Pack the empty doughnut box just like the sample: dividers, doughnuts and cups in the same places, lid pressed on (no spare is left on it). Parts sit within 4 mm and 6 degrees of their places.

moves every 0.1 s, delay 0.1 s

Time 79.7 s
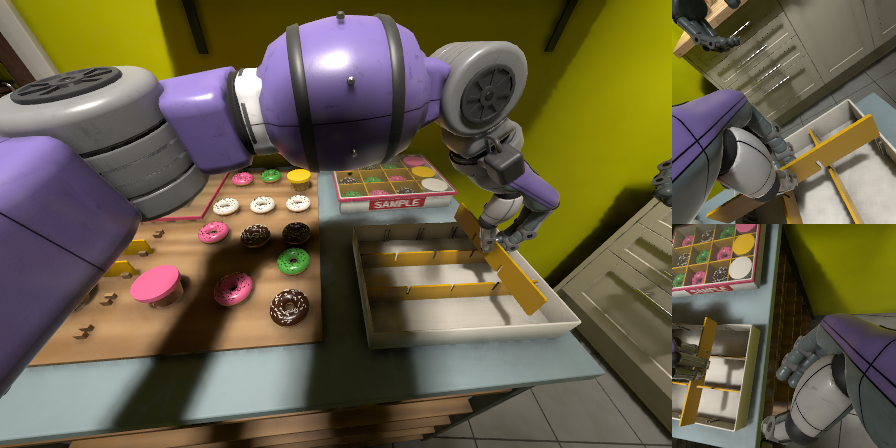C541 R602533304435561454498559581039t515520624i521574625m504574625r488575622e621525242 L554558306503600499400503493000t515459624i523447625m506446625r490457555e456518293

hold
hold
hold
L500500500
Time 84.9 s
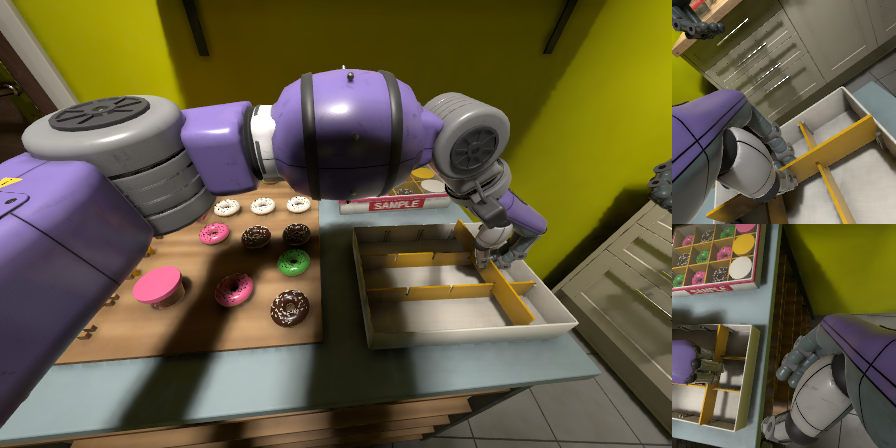C541 R602534305435561454498559581039t515520624i521574625m504574625r488575622e621525242 L555567306504600501400505492000t514459624i523447625m506446625r490457555e455522294

L500505501
L500504500
L500504500
L499504500
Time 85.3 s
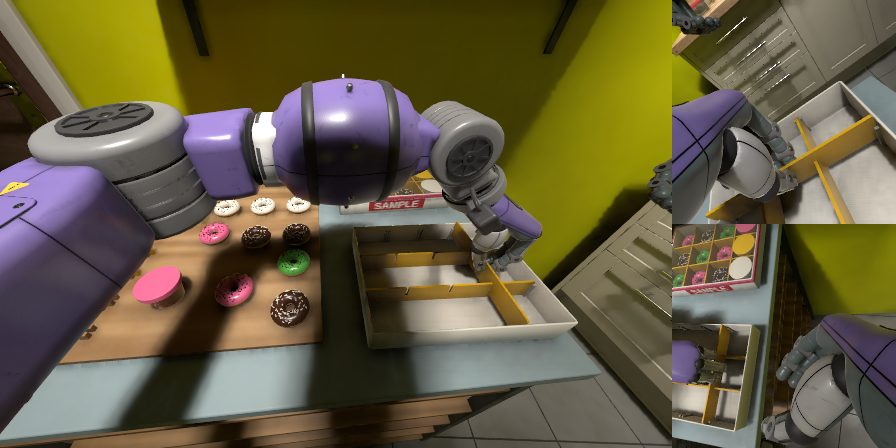C541 R602534305435561454498559581039t515520624i521574625m504574625r488575622e621525242 L555569306505600501400505492000t514459624i523447625m506446625r490457555e455523294

L500504500
L500504500
L500505500
L500504500
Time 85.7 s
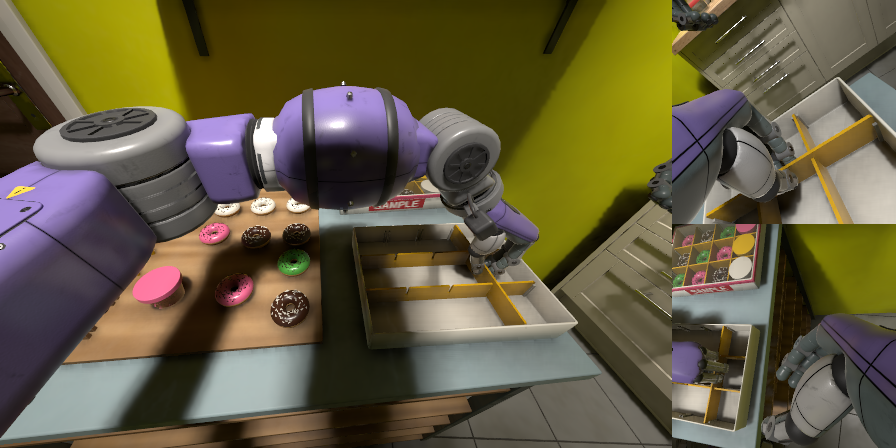C541 R602534305435561454498559581039t515520624i521574625m504574625r488575622e621525242 L555571306505600501400505492000t514459624i523447625m506446625r490457555e455524294

L500503500
L500503499
hold
hold
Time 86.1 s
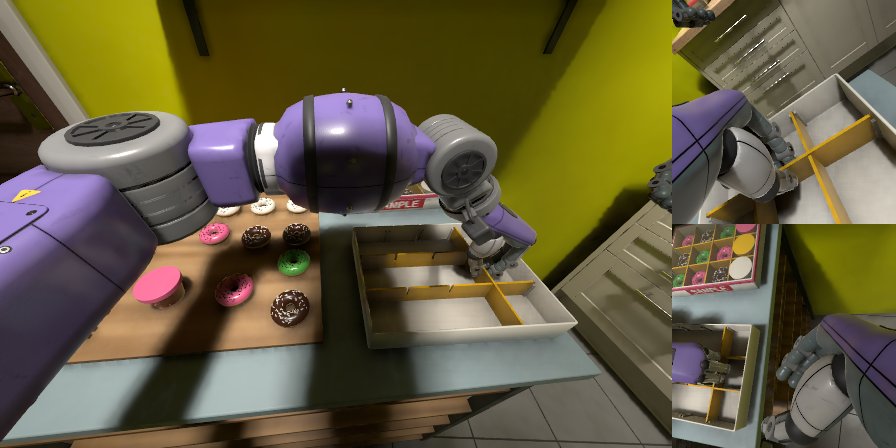C541 R602534305435561454498559581039t515520624i521574625m504574625r488575622e621525242 L555572306505600501400505492000t514459624i523447625m506446625r490457555e455524294

L500500500
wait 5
Lt501492497i499504498m500504498
Lt501500500i500501500m500501500
Lt500501500i500499500m500499500
Lt500501500i500498500m500498500
Lt500502500i500498500m500497500
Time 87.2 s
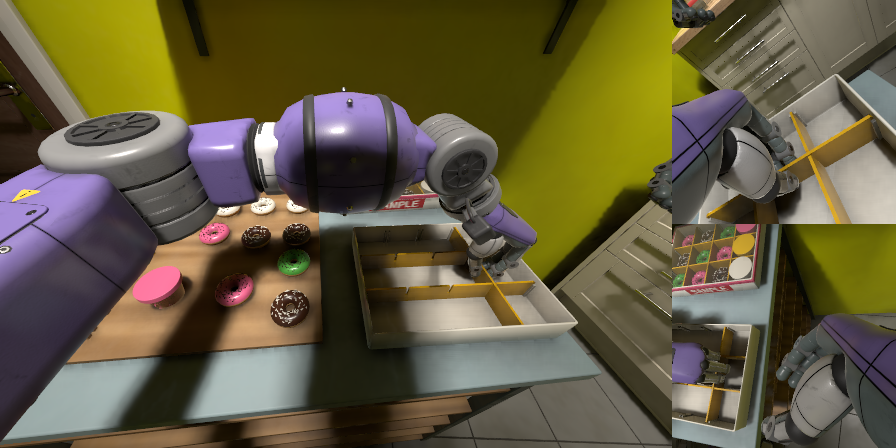C541 R602534305435561454498559581039t515520624i521574625m504574625r488575622e621525242 L555572306505600501400505492001t514461624i523446625m506445625r490457555e455524294

Lt500502500i500497500m500497500
Lt500506500i500494500m500494500r500502504
Lr500503506
Lr500503507
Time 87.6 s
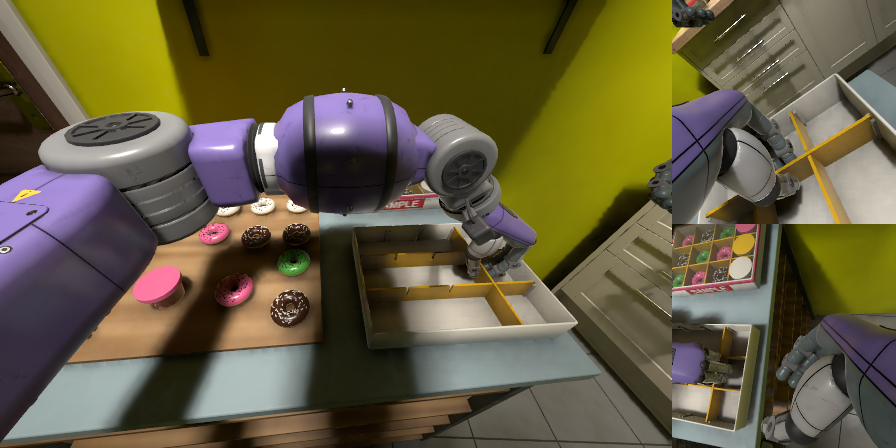C541 R602534305435561454498559581039t515520624i521574625m504574625r488575622e621525242 L555572306504600501400505492010t514465624i523441625m506440625r490458557e455524294

Lt501502500r500501506
Li500499500r500500504
Lr500499503
hold
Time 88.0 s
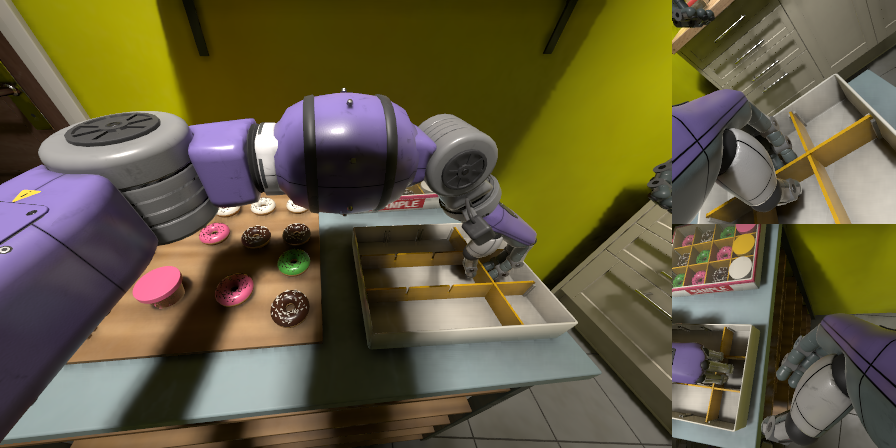C541 R602534305435561454498559581039t515520624i521574625m504574625r488575622e621525242 L555572306505600501400505492015t515468624i523438625m506438625r490460565e455524294

Lr500500501
hold
L500498500
L500494500
L500486500
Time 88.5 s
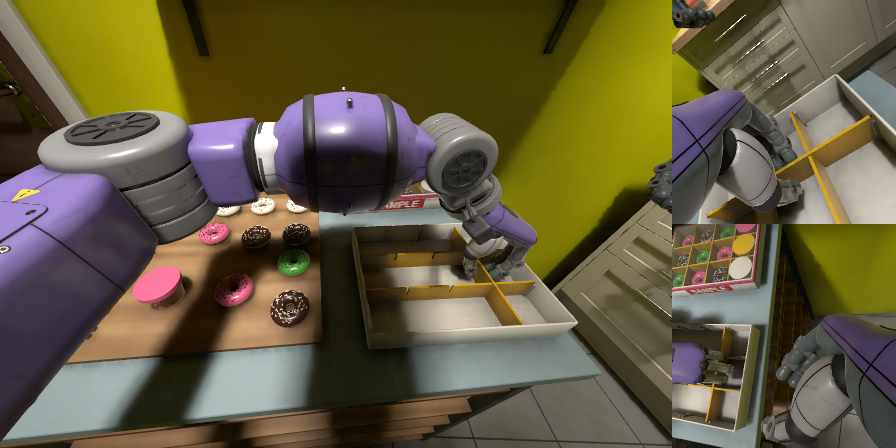C541 R602534305435561454498559581039t515520624i521574625m504574625r488575622e621525242 L555571306505600501400505492015t515468624i523438625m506438625r490460566e455524294

L500476501
L494471501500499500500
L484472502500496500500
L473480504500493500500e473483498
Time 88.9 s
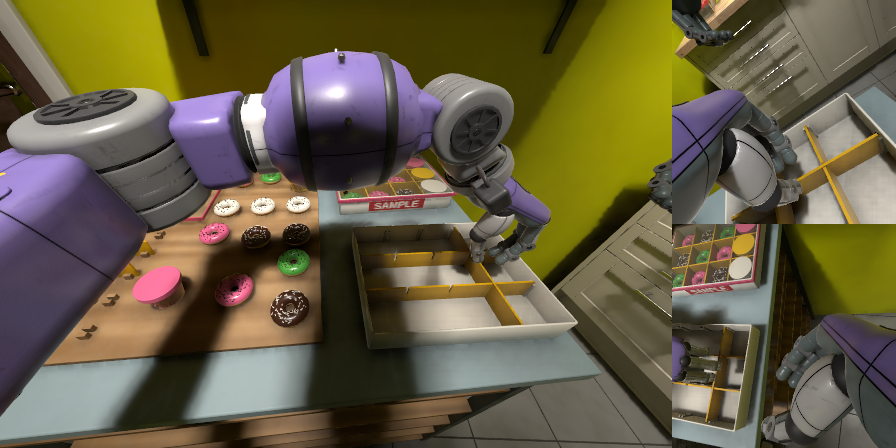C541 R602534305435561454498559581039t515520624i521574625m504574625r488575622e621525242 L552560307505600502401505490015t515468624i523438625m506438625r490460566e452519294

L465489505500491500500
L460495505499490500500
L459497505499490500500
L459498505499490500500
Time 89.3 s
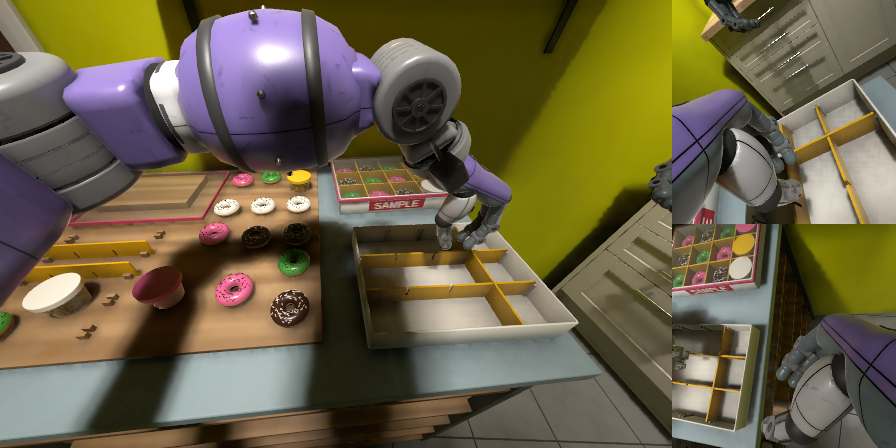C541 R602534305435561454498559581039t515520624i521574625m504574625r488575622e621525242 L536556309505600502403505476015t515468624i523438625m506438625r490460566e436515292

L459498505500490501500e463493490
L459498505500490501500
L460498505499489501500
L461499506499490500500
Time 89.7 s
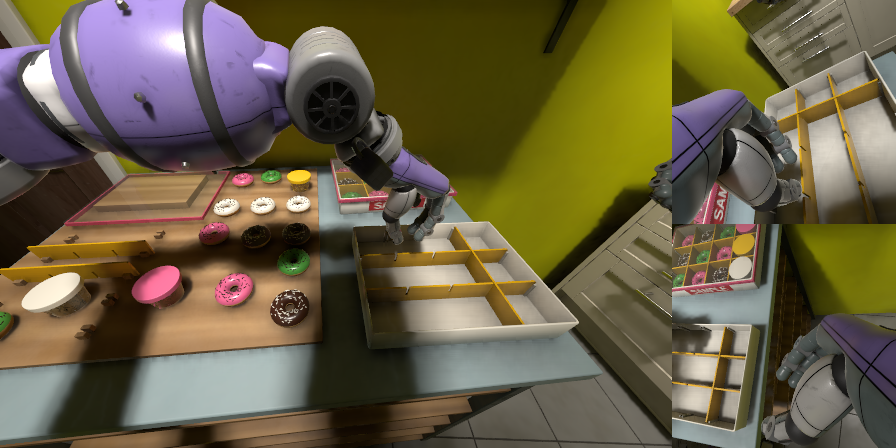C541 R602534305435561454498559581039t515520624i521574625m504574625r488575622e621525242 L519555311504600502408505461015t515468624i523438625m506438625r490460566e421513287

L461498507500490500500e468497484
L461498506500490501500
L461498506499490501500
L461499506499490501500
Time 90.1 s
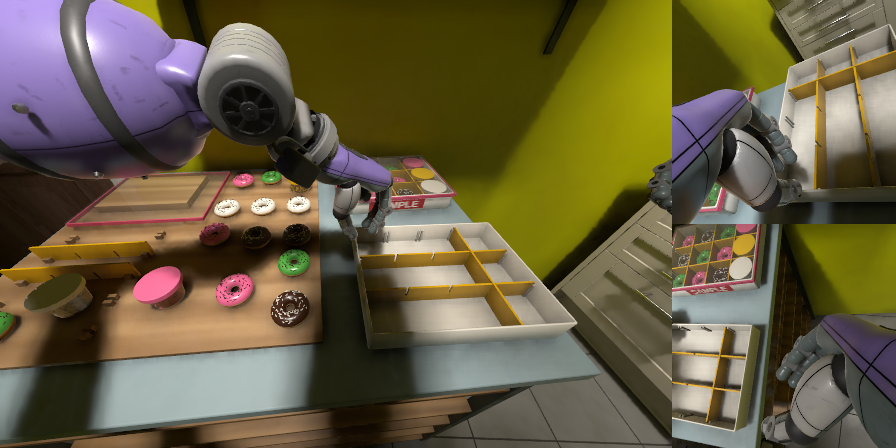C541 R602535305435561454498559581039t515520624i521574625m504574625r488575622e621525242 L502555313504600503415504448015t515468624i523438625m506438625r490460566e407513280

L459498506499489500500
L460498505500490500500e473499477
L460498504500490501500
L461498504500490501500
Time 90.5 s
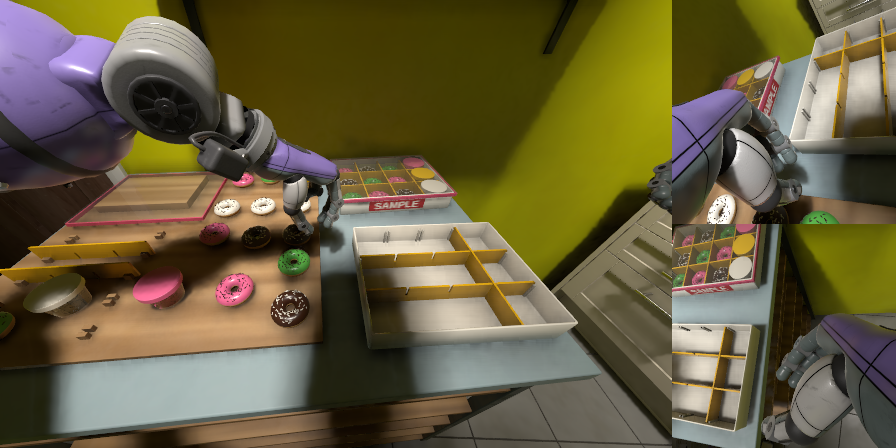C541 R602534305435561454498559581039t515520624i521574625m504574625r488575622e621525242 L485554315503600503424504436015t515468624i523438625m506438625r490460566e395514270

L462499505499490500500
L462500505499490500500
L460500504500489501500
L461500502500489501500e482503475
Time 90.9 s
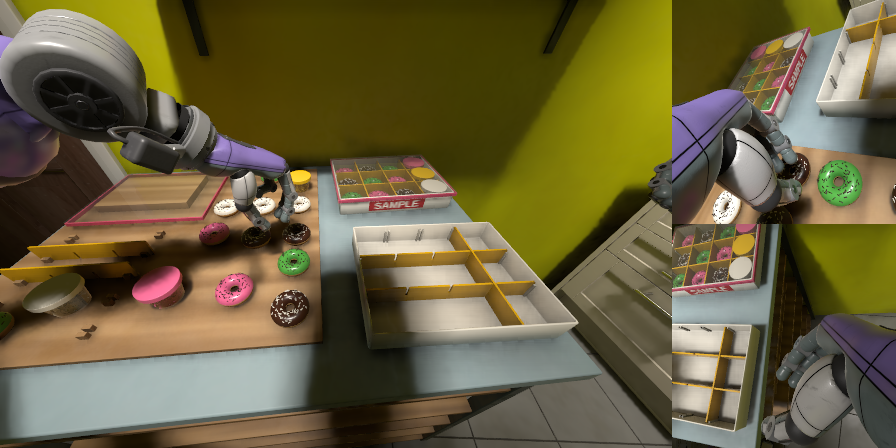C541 R602534305435561454498559581039t515520624i521574625m504574625r488575622e621525242 L468554317503600503434504425015t515468624i523438625m506438625r490460566e386516261

L459500502500488500500
L459500502500488500500
L460501502499488500500
L462500501499488501500
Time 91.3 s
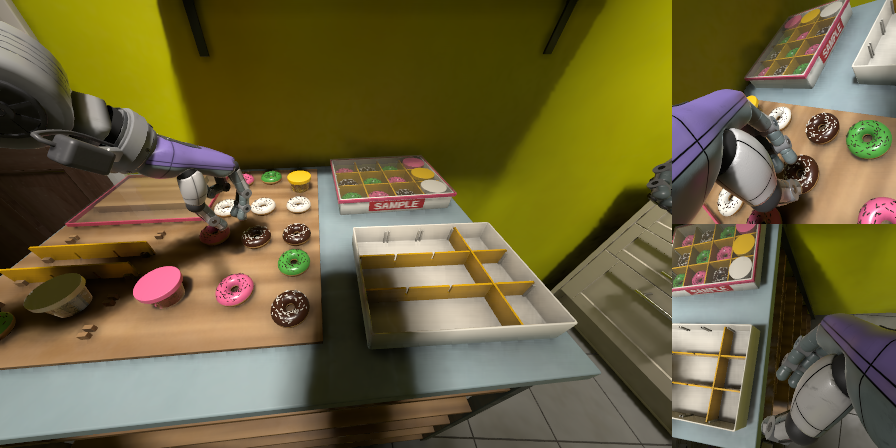C541 R602535305435561454498559581039t515520624i521574625m504574625r488575622e621525242 L451554318503600503448504414015t515468624i523438625m506438625r490460566e379519250

L461500501500488501500
L461500500500488500500
L460502500500488500500
L459502499500488501500
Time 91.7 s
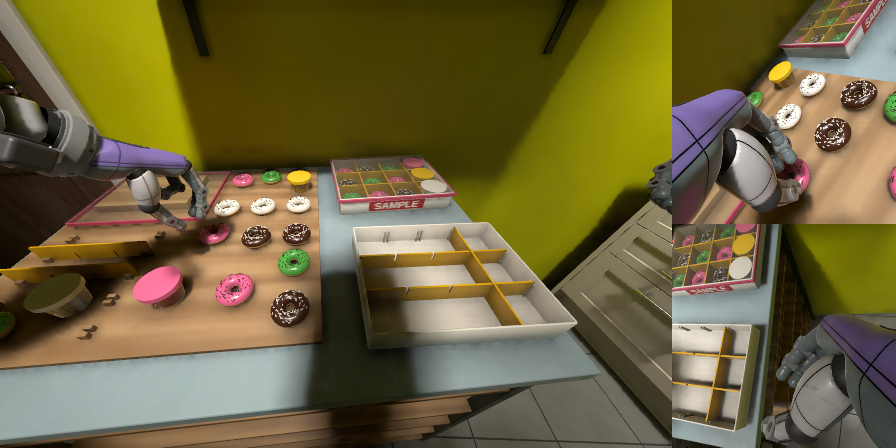C541 R602535305435561454498559581039t515520624i521574625m504574625r488575622e621525242 L434555318502600503465504407015t515468624i523438625m506438625r490460566e375522240

L459501499500488501500
L459501498500488500500
L459502498500488500500
L458502498500487500500
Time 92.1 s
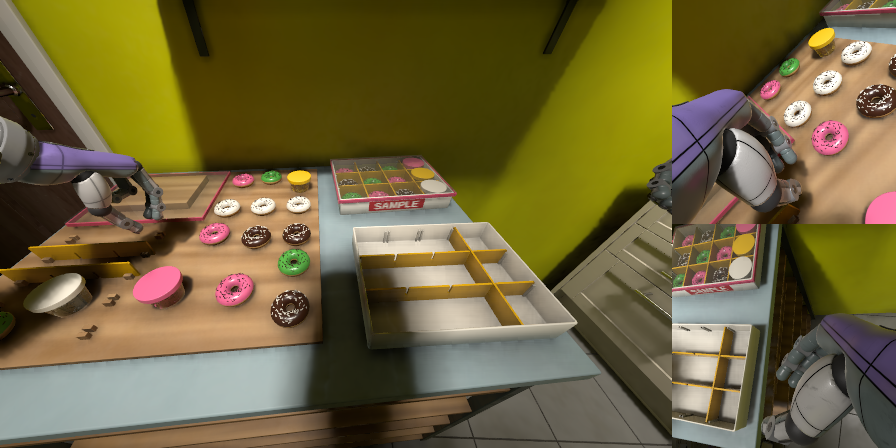C541 R602535305435561454498559581039t515520624i521574625m504574625r488575622e621525242 L417555317501600503481504402015t515468624i523438625m506438625r490460566e372525230

L458501498500487501500
L459502498500488501500
L461504499500487500500
L466509500500489500500
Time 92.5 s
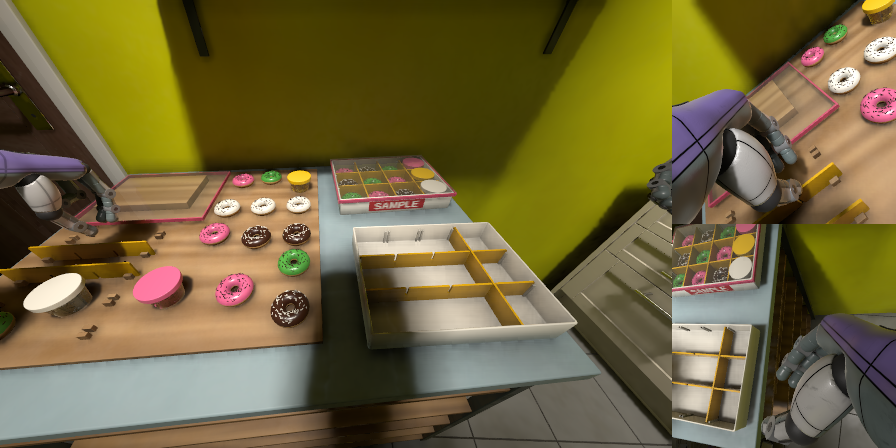C541 R602535305435561454498559581039t515520624i521574625m504574625r488575622e621525242 L399556317501600504500504400015t515468624i523438625m506438625r490460566e371527223

L471514501500493500500
L479516501500496501500
L487512500
L494508500500499500500
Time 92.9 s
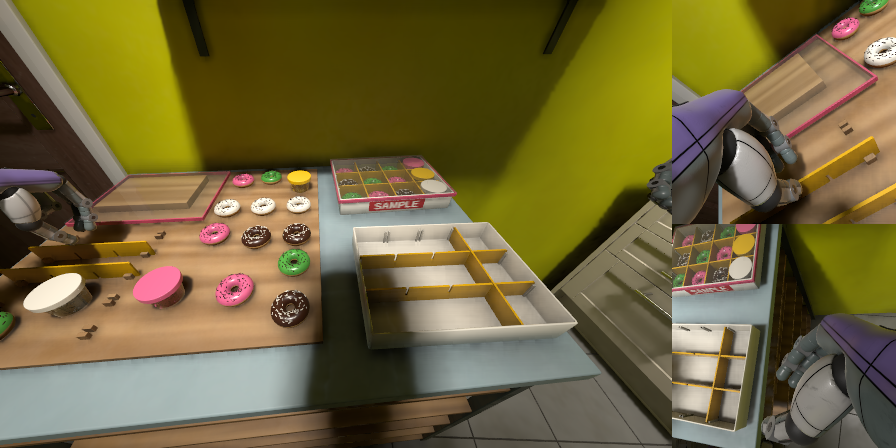C541 R602535305435561454498559581039t515520624i521574625m504574625r488575622e621525242 L390562317500600503508503400015t515468624i523438625m506438625r490460566e371528220

hold
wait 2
L500500500
L500502501
L501504501
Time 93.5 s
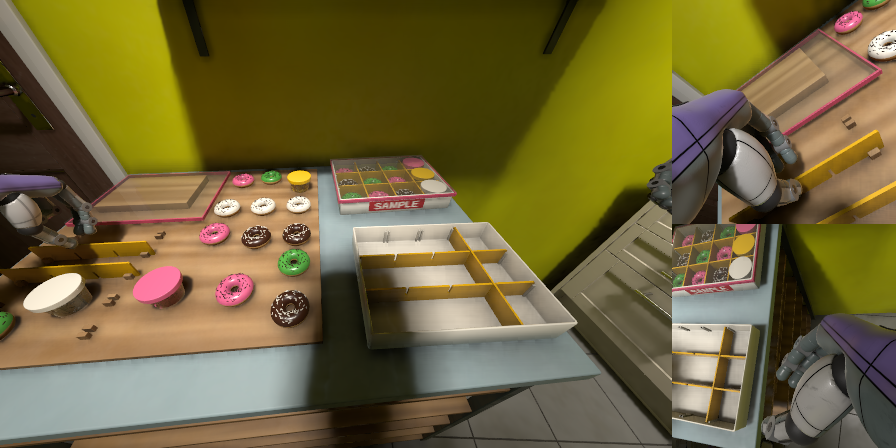C541 R602535305435561454498559581039t515520624i521574625m504574625r488575622e621525242 L389563317500600504508503400015t515468624i523438625m506438625r490460566e371528220

L501505501
L501505501500500501500
L500505501
L500506501i500499500
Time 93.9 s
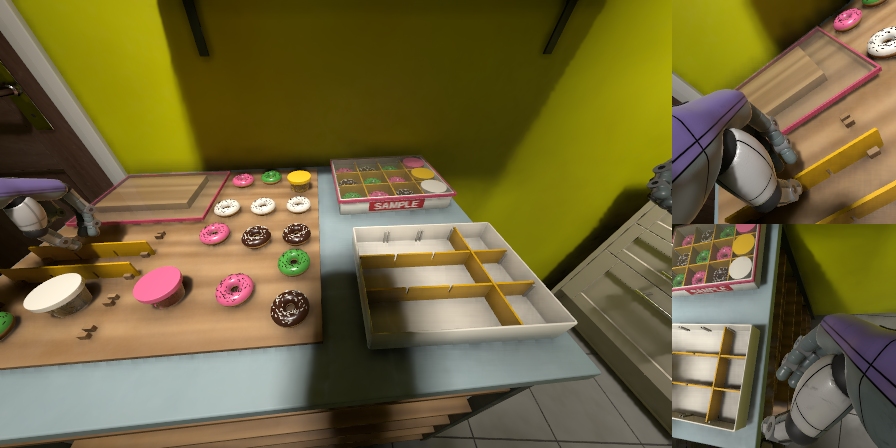C541 R602535305435561454498559581039t515520624i521574625m504574625r488575622e621525242 L389565317499600503508503400015t515468624i523438625m506438625r490460566e371529220

L500506501t500495499i500501500m500502499r500500499
L500506500t499500500i500499500m501500500r499500500
L500506500t500496499i500501500m500502499r500500499
L500506500t500502500i500499500m500499500r500500501
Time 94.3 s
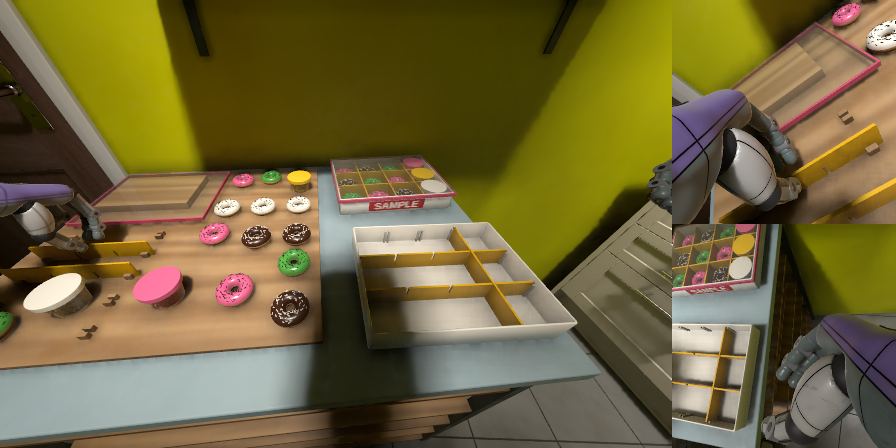C541 R602535305435561454498559581039t515520624i521574625m504574625r488575622e621525242 L389567318499600504508504400013t515466624i523438625m506439625r490460566e371529220

L500506500t501497500i500501500m500501500r501500500
L500505500t500503501i500499501m500499501r500500501
L500504500t500497500i500501500m500501500r500500499
L500503500t500502500m500499500r499500500
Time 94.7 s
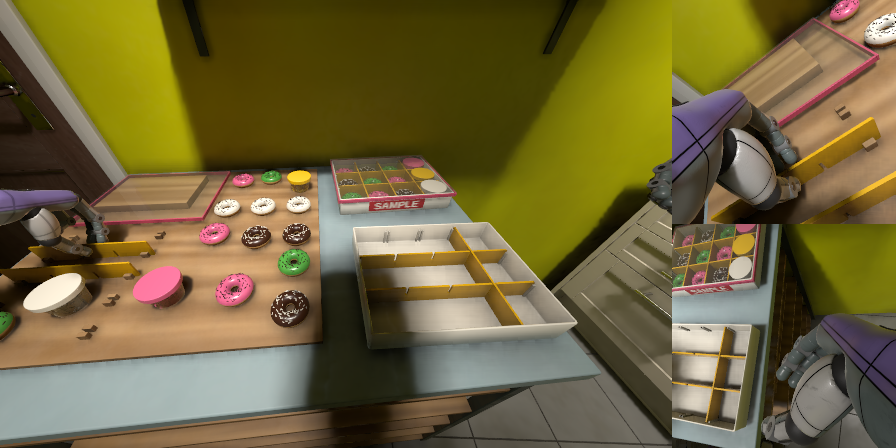C541 R602535305435561454498559581039t515520624i521574625m504574625r488575622e621525242 L389570318499600503508503400013t515466624i523437626m506439625r490460566e371529220

Lt500502500
Lr500500501
hold
hold
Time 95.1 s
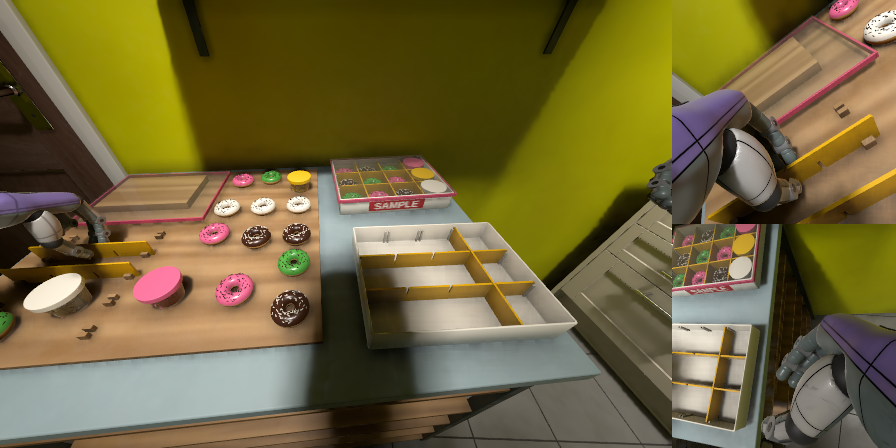C541 R602535305435561454498559581039t515520624i521574625m504574625r488575622e621525242 L389570318499600503508504400015t515468624i523439625m506438625r490460566e371529220

Lt500498500i500502500m500503500
Li501500500m500501500r500500499
Lt501492498i500503499m500503499r500500498
Lt500501500i500499500m501500500r500500499
Lt500496499i499502500m500503499
Lt499502501i500500501m500501501r500500501
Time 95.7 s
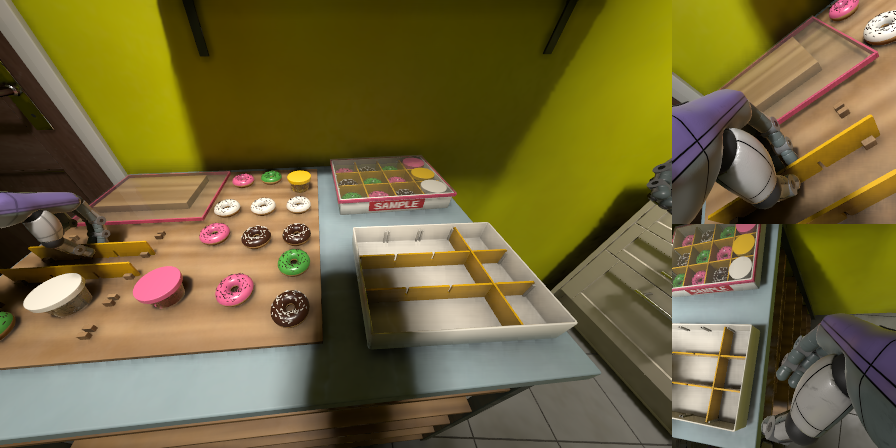C541 R602535305435561454498559581039t515520624i521574625m504574625r488575622e621525242 L389570318499600504508504400008t515463623i523440625m506442624r490460565e371529220

Lt500499500m500501500
Lt501493498i500504499m500504499r500500498
Lt500500501i500502500m500499500r500500501
Lt500499500i500502500m500501500r501500500
Lt500494498i499504499m499504499r500499498
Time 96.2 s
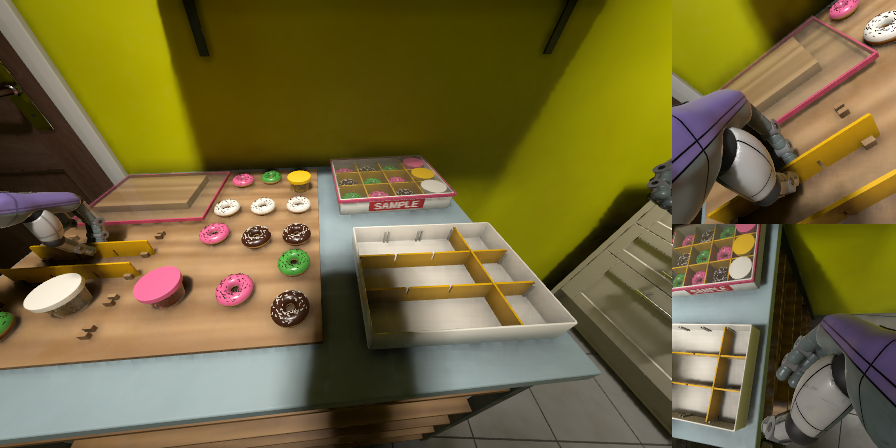C541 R602535305435561454498559581039t515520624i521574625m504574625r488575622e621525242 L389570318499600504508504400005t515462624i523443625m506442625r490460566e371529220

Lt501485494i499508497m499508497r500500497
Lt500504501i501501500m500499501r500500501
Lt500501500m500499500
Lt501494498i499503499m500503499r500500499
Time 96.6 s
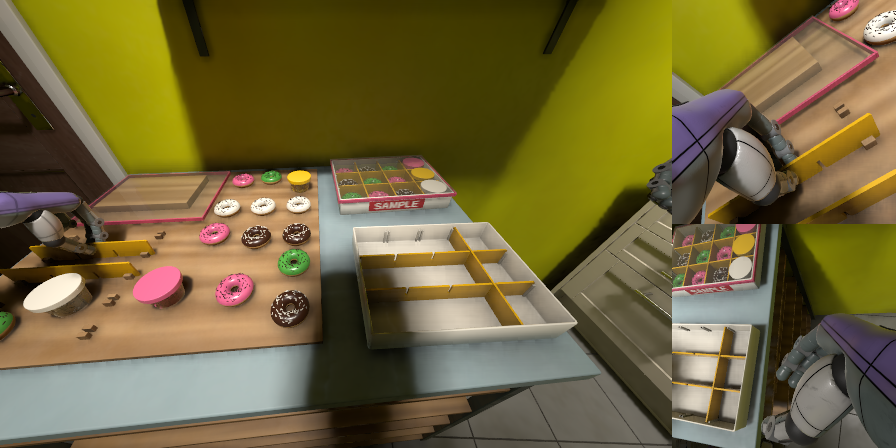C541 R602535305435561454498559581039t515520624i521574625m504574625r488575622e621525242 L389570318499600504508504400002t515461623i524444625m506444625r490460565e371529220

Lt501486495i498506497m500507497
Li498506497r500500497
Li499506498r500500497
hold
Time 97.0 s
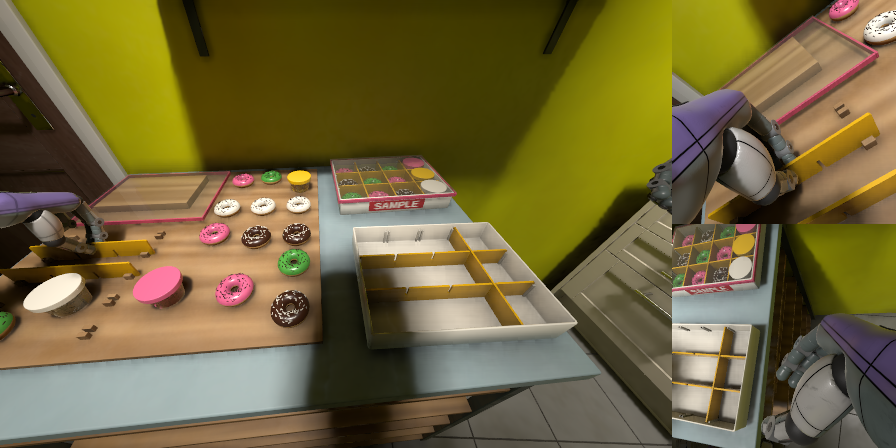C541 R602535305435561454498559581039t515520624i521574625m504574625r488575622e621525242 L389570318499600504508504400000t515459622i523445624m506445624r490460562e371529220

Lr500500497
Lr500499497
hold
hold
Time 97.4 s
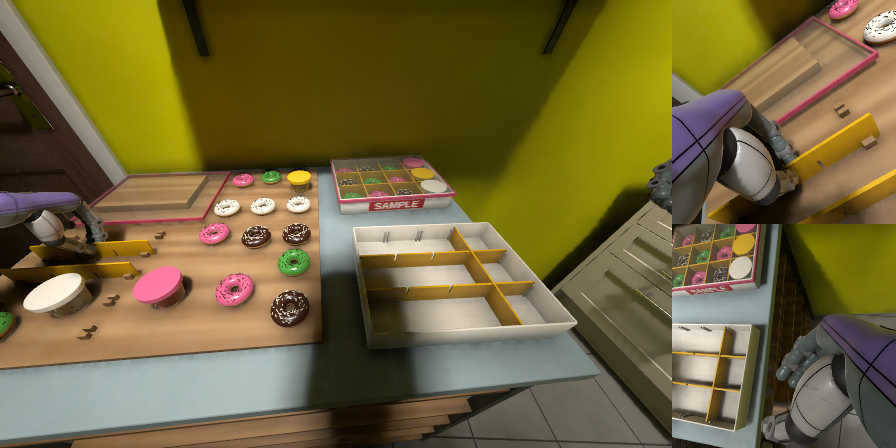C541 R602535305435561454498559581039t515520624i521574625m504574625r488575622e621525242 L389570318499600504508504400000t515459623i523445625m507445624r490459558e371529220

L500498500501500500500m499506497r500499498
L500495499502500500500
L500491499503500501500
L501488499505500501500
L503482500504501500500
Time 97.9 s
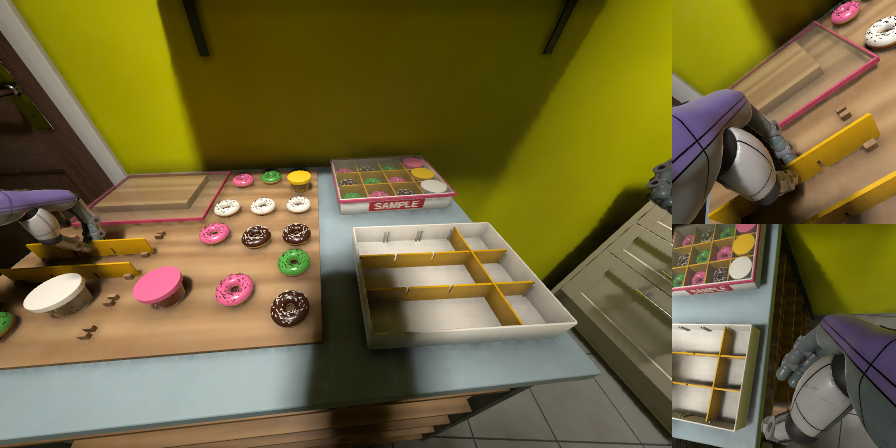C541 R602535305435561454498559581039t515520624i521574625m504574625r488575622e621525242 L389568318498600507508507401000t515459623i523445625m506445624r490458556e371529218

L506477500503502500500
L511475500502504500500
L517477500500505500500
L523482501500508500500
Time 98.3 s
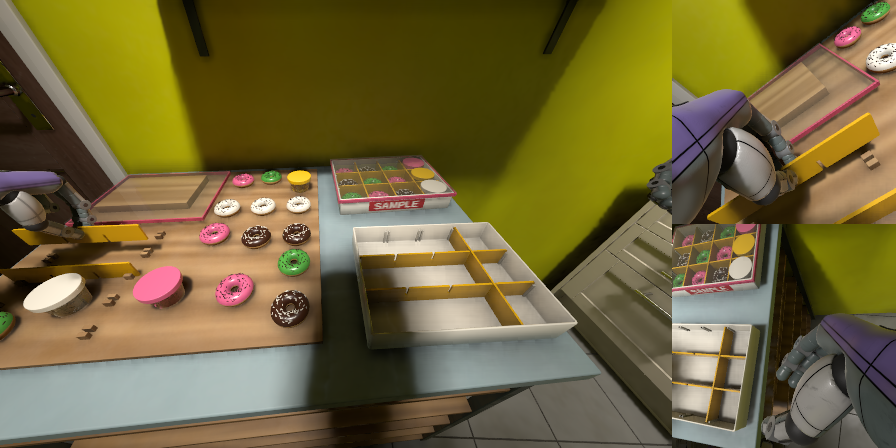C541 R602535305435561454498559581039t515520624i521574625m504574625r488575622e621525242 L393558318499599511504511401000t515459623i523445625m506445624r490458556e371528219

L528490501500510500500
L531497501500511500500
L532499501500511500500
L532500501500511500500
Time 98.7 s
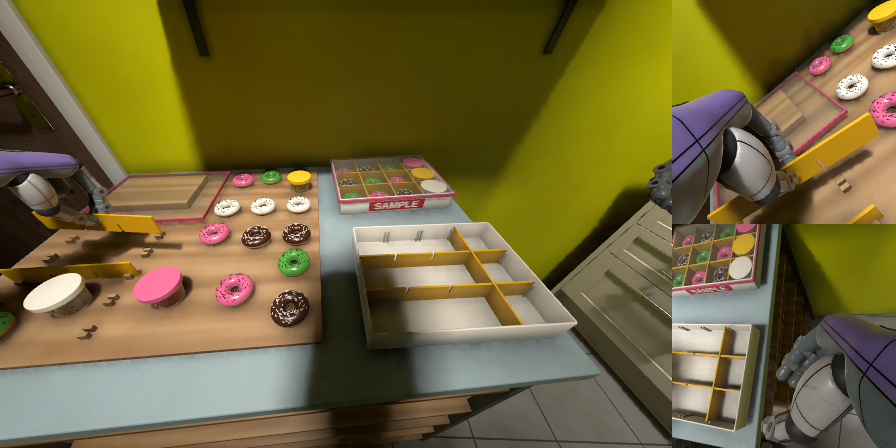C541 R602535305435561454498559581039t515520624i521574625m504574625r488575622e621525242 L405554318500599511490511401000t515459623i523445625m506445624r490458556e371527223

L532500502500511500500
L532500502500511500500
L532499502500511500500
L532499501500510499500e503495516
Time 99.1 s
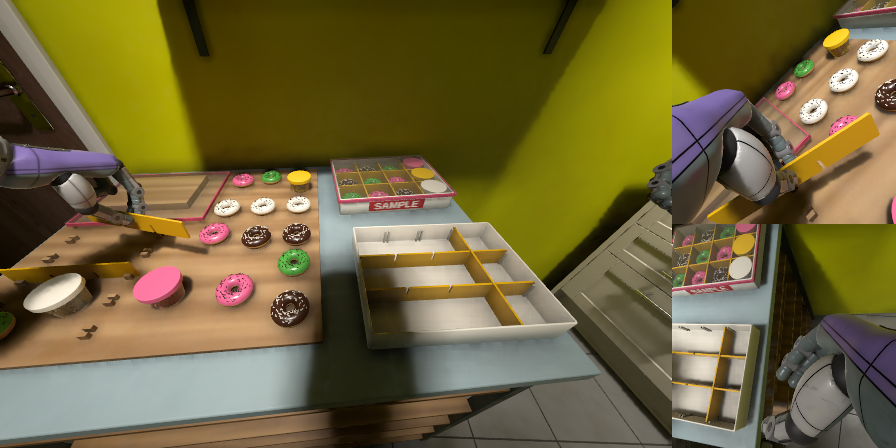C541 R602535305435561454498559581039t515520624i521574625m504574625r488575622e621525242 L418554319501599511474511404000t515459623i523445625m506445624r490458556e372527230

L533500501499511499500
L531500501500511500500
L532501501500511500500
L532499501500511499500e505495519
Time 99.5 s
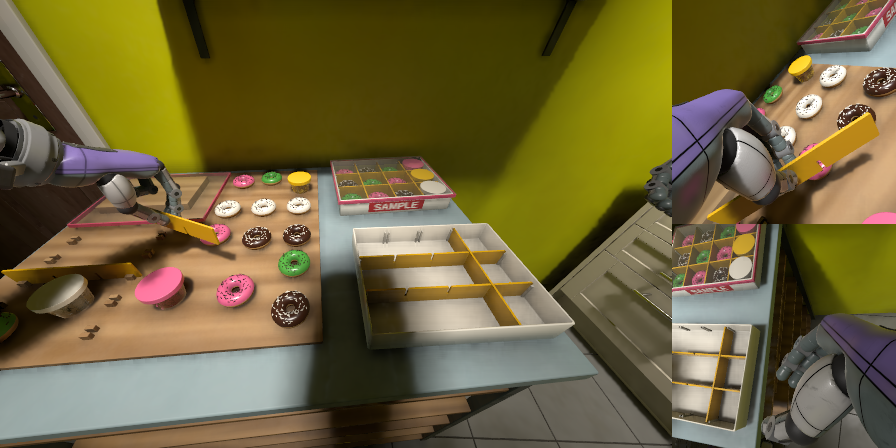C541 R601535305435561454498559581039t515520624i521574625m504574625r488575622e621525242 L432555320503599511459511409000t515459623i523445625m506445624r490458556e374526237

L532499500500511499500
L531498500500510500500
L533499499500511500500
L533500499500511500500
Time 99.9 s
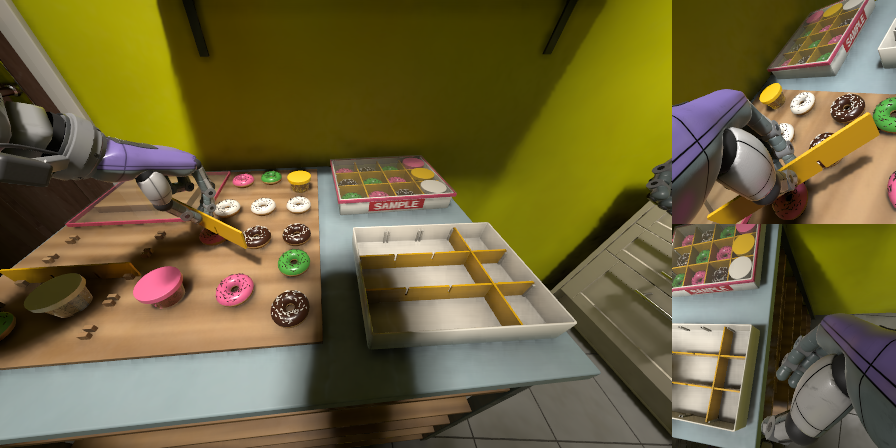C541 R602535305435561454498559581039t515520624i521574625m504574625r488575622e621525242 L446554319505599510445511417000t515459623i523445625m506445624r490458556e377524246

L531500499500510500500
L531500499500510499500e510496520
L532500498500511499500
L530500498500510500500
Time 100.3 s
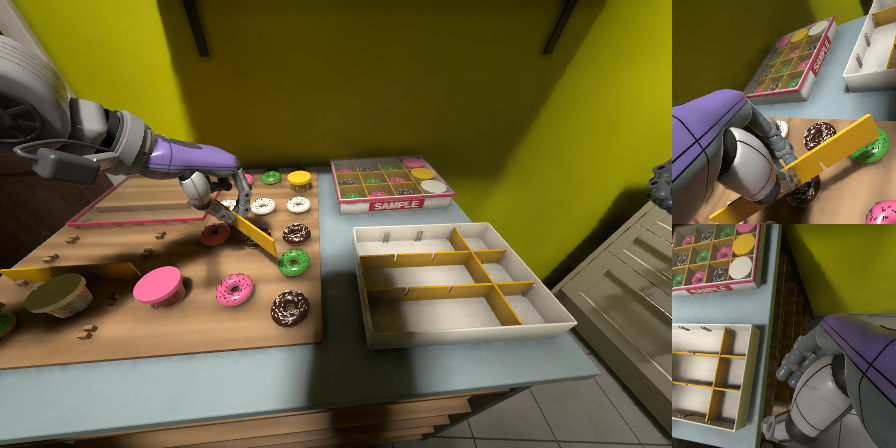C541 R602534305435561454498559581039t515520624i521574625m504574625r488575622e621525242 L460553319507599508433511427000t515459623i523445625m506445624r490458556e381522255

L531499498501509500500
L531500497500509500500
L532501496500509500500e515496520
L532501496500509499500
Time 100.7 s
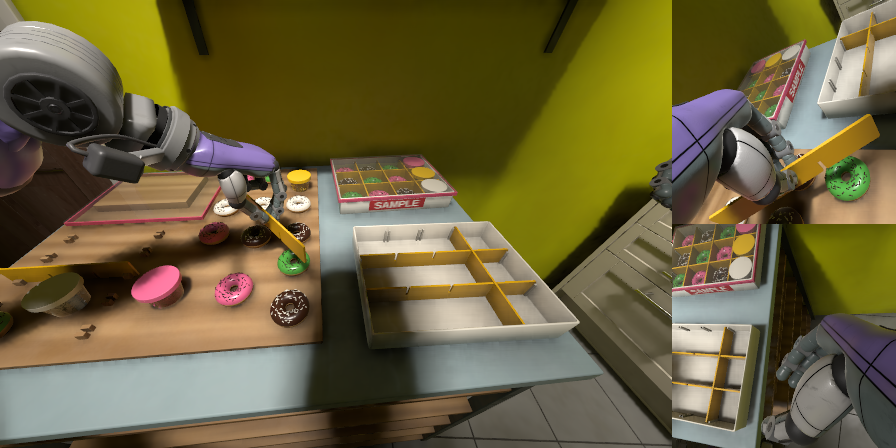C541 R602534305435561454498559581039t515520624i521574625m504574625r488575622e621525242 L473553317508599508423511437000t515459623i523445625m506445624r490458556e387521264

L532501495500509499500
L531501494500509500500
L532500494500509500500
L531500494500509500500e519497518
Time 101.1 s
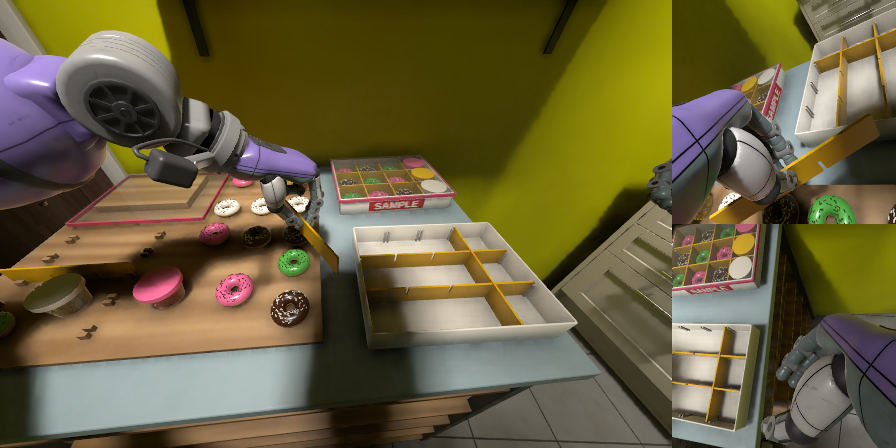C541 R602535305435561454498559581039t515520624i521574625m504574625r488575622e621525242 L487554315509599507416511447000t515459623i523445625m506445624r490458556e395521272

L531500493500509500500t500489496m500506497r499499499
L531500493501509499500
L532501492500510499500
L532501493500510500500e523497516
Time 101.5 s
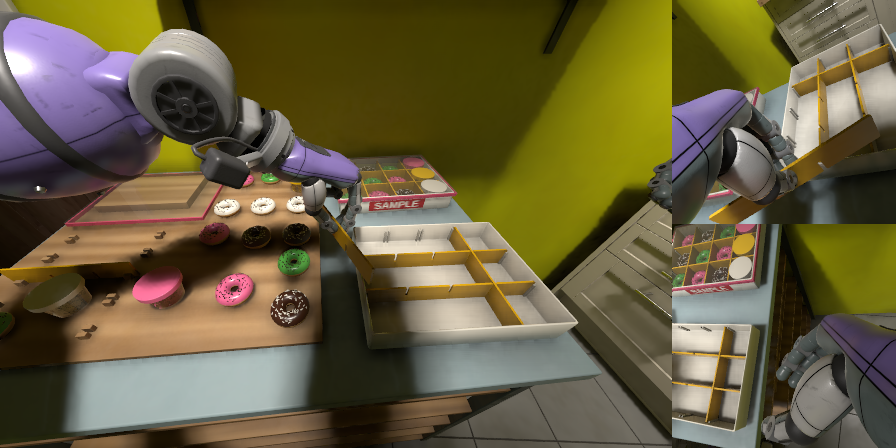C541 R602534305435561454498559581039t515520624i521574625m504574625r488575622e621525242 L500554312510599506409511459000t515459623i523445625m506445624r489457555e404520280

L532500494500509500500
L531500495500508500500
L532500495500509499500
L532501494500509499500
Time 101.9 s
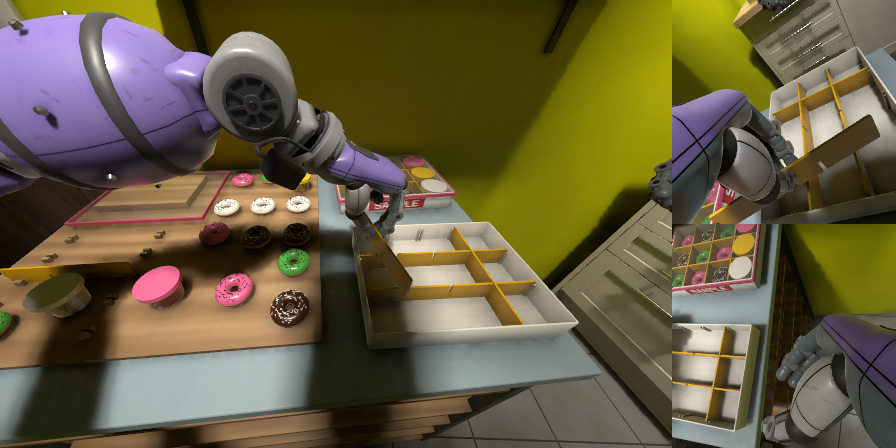C541 R602534305435561454498559581039t515520624i521574625m504574625r488575622e621525242 L514554310510599504405511472000t515459623i523445625m506445624r489457555e415519286

L531501493500509500500
L531502493501510500500e530499511
L531503494501510500500
L528505496500507499500
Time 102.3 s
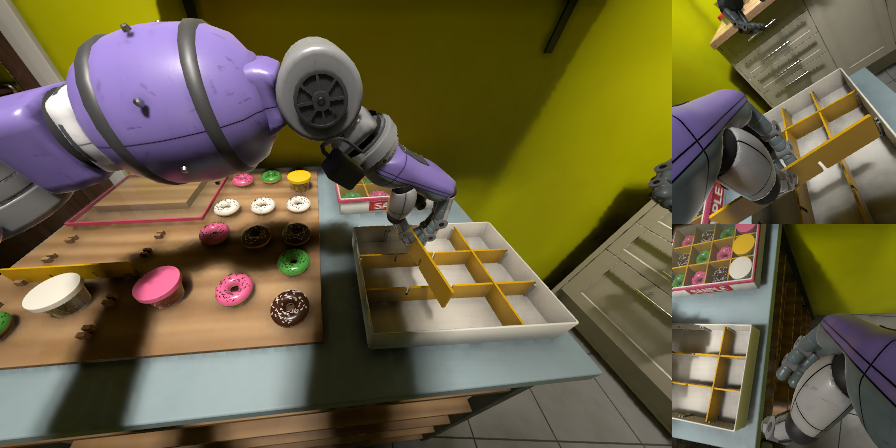C541 R602534305435561454498559581039t515520624i521574625m504574625r488575622e621525242 L527555307511599503402511486000t515459623i523445625m506445624r489457555e427520291

L525507497500505499500
L520509498500503500500
L514509499500502500500
L509507499
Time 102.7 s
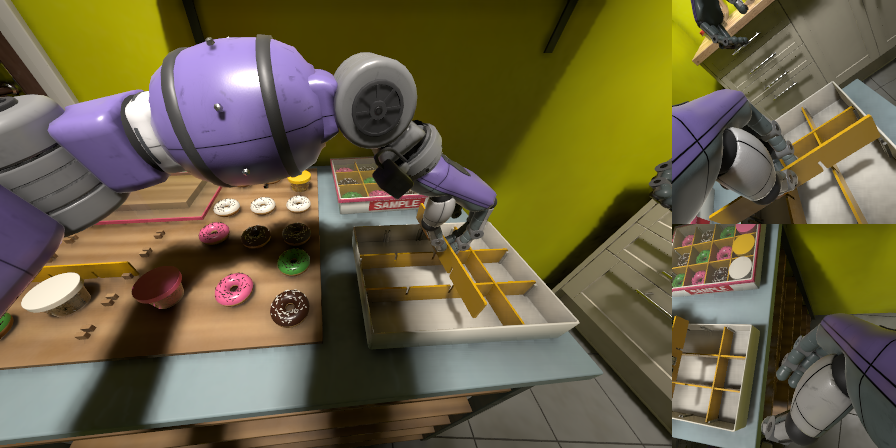C541 R602534305435561454498559581039t515520624i521574625m504574625r488575622e621525242 L537558306511599502401511493000t515459623i523445625m506445624r489457555e436522293

L506504500500501500500
L503502500
hold
hold
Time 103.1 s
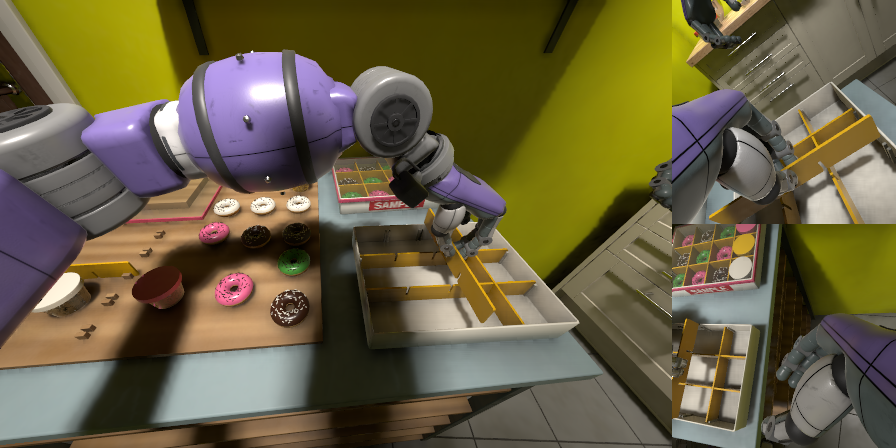C541 R602534305435561454498559581039t515520624i521574625m504574625r488575622e621525242 L539559306511599501401511494000t515459623i523445625m506445624r489457555e437523294

hold
hold
L499500500
L498500499
L498499499499501500500
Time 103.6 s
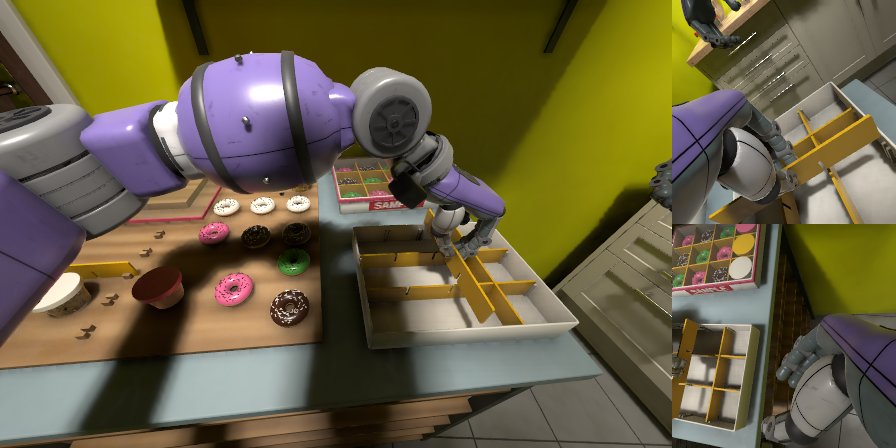C541 R602534305435561454498559581039t515520624i521574625m504574625r488575622e621525242 L539559305511599501401511494000t515459623i523445625m506445624r489457555e437523293

L498500499498501500500
hold
L499501500499500500500i499505498m499507496
L499502501499500500500
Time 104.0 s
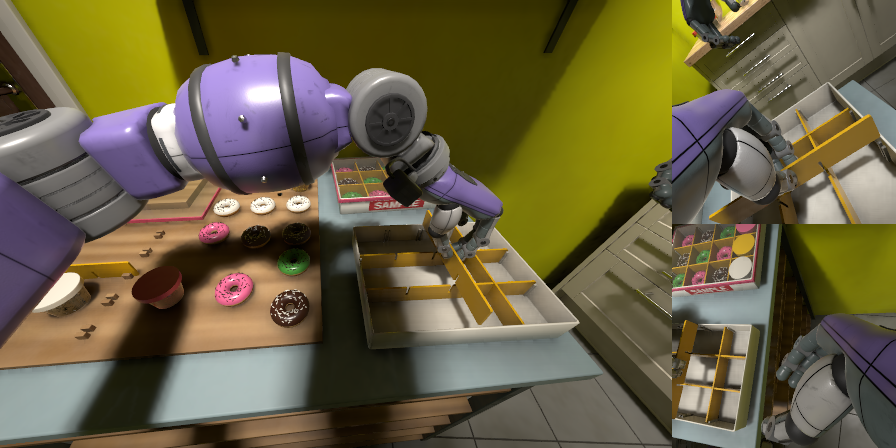C541 R602534305435561454498559581039t515520624i521574625m504574625r488575622e621525242 L538560305511599499401511495000t515459623i523445625m506446624r489457555e437524293

L499503501
L500503501
L500502501
L500502500
